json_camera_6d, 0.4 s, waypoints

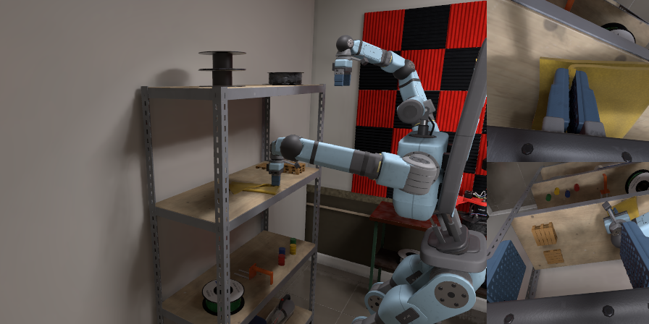R 458 -364 1590, 0 97 23, -55 19 -81, 94. L 161 104 1704, -3 99 15, -32 14 -94, 4. Camera 1621, 0 -97 -23
{"right": {"position": [0.458, -0.364, 1.590], "rotation": [0.835, 0.125, -0.536, -0.550, 0.194, -0.812], "gripper": 0.094}, "left": {"position": [0.161, 0.104, 1.704], "rotation": [0.945, 0.074, -0.317, -0.325, 0.136, -0.936], "gripper": 0.004}}

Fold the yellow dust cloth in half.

{"right": {"position": [0.458, -0.364, 1.590], "rotation": [0.835, 0.125, -0.536, -0.550, 0.194, -0.812], "gripper": 0.094}, "left": {"position": [0.164, 0.102, 1.711], "rotation": [0.945, 0.074, -0.318, -0.326, 0.136, -0.936], "gripper": 0.006}}
